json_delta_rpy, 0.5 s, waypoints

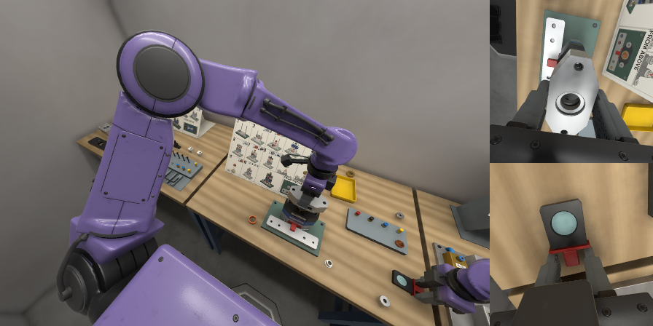R 430 -411 15, 0 0 -100, 100 -9 0, 33. L 451 4 207, 1 0 -100, 100 0 1, 56. Base. Camera 119 39 652, 59 33 -73, 49 -87 0

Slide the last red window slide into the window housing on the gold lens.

{"right": {"position": {"x": 0.1, "y": -0.2, "z": -0.2}, "rotation": {"roll": 0.0, "pitch": 0.0, "yaw": 0.1}, "grip": 0.00}, "left": {"position": {"x": 0.1, "y": 0.2, "z": -42.7}, "rotation": {"roll": -0.1, "pitch": 0.3, "yaw": 0.0}, "grip": 0.47}, "base": {"forward": -0.1, "left": 0.0, "turn_left": 0.0}}
